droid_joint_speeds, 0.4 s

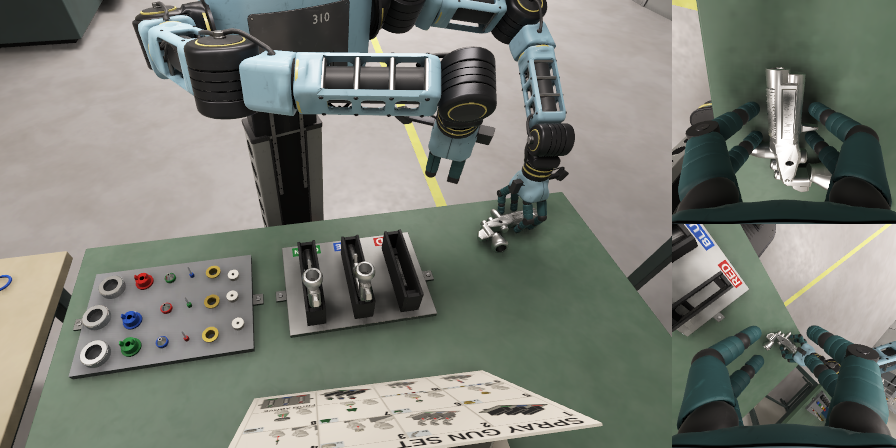R joints 103 -6 -94 57 -48 83 106, 425 155 275, -35 35 -87, -62 61 50, 47, tips 19 -31 131, 19 32 131, -19 32 131, -19 -32 131. L joints 65 78 -92 98 -101 60 16, 433 421 2, 8 -1 -100, 99 -11 8, 50, tips 19 33 131, 19 -33 131, -19 -33 131, -19 33 131. Torso joints 769. Base. Camera 830 -237 715, -59 26 -77, 40 92 1

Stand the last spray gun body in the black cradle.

[0.00, -0.01, 0.00, -0.01, 0.00, 0.01, -0.01, 0.59, 0.000, 0.000, 0.000, 0.000, 0.000, 0.000, 0.000, 0.000, 0.000, 0.000, 0.000, 0.000, 0.00, 0.00, 0.00, -0.01, 0.00, 0.00, 0.00, 0.64, 0.000, -0.012, 0.001, 0.000, 0.015, 0.001, 0.000, 0.013, 0.001, 0.000, -0.014, 0.000, 0.000, 0.000, 0.000, 0.000]
